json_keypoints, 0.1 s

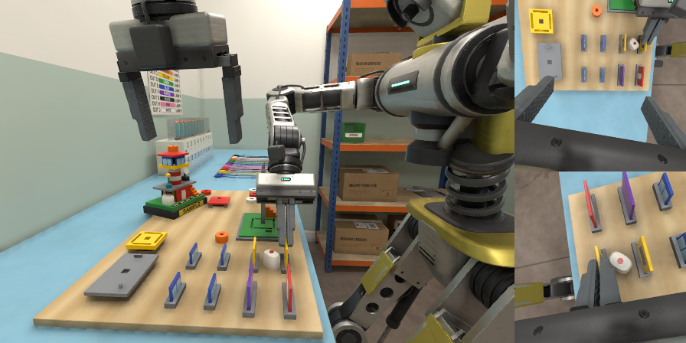R 332 127 57, -2 62 -79, 100 3 0, 3. L 460 233 255, -4 -25 -97, -99 17 0, 110. Base. Camera 349 543 274, 8 -97 -22, -100 -8 0
{"right": {"points": [334.8, 52.7, 152.0, 321.0, 126.2, 57.5, 343.9, 126.9, 57.4]}, "left": {"points": [465.5, 263.1, 370.6, 396.3, 243.7, 254.6, 524.3, 221.4, 254.7]}, "base": [0.0, 0.0, 0.000]}

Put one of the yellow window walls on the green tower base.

{"right": {"points": [334.7, 51.7, 157.0, 322.4, 125.3, 62.5, 342.4, 125.9, 62.4]}}
